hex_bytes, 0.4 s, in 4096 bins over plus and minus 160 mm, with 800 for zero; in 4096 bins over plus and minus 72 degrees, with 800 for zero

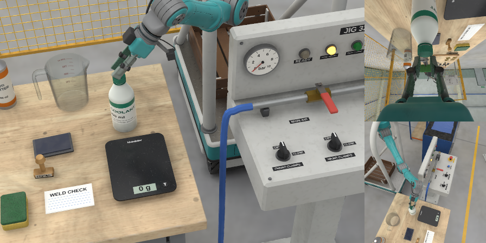R -202 1062 1268, -63 77 -9, 15 0 -99, 23. Camera 2175, -2 71 71, 100 3 0

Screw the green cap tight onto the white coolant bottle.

81380481F800800800C3A
